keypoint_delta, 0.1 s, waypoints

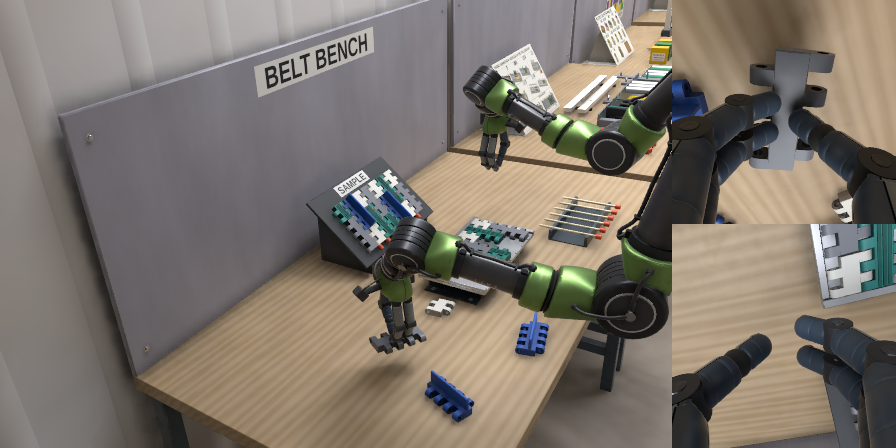R 376 619 1533, 0 100 0, -70 0 -72, 16, tips 0 -17 146, 12 16 147, -12 16 147. L 58 732 980, -1 100 0, -40 0 92, 5, tips 0 12 146, 12 -11 147, -12 -11 147. Base. Camera 1641, -4 45 89, 100 8 0

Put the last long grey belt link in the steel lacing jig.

R499501501504499502498499495t500500500i500500500m500500500 L576479601514501497493501504t500481490i500515493m500515493 B500500500
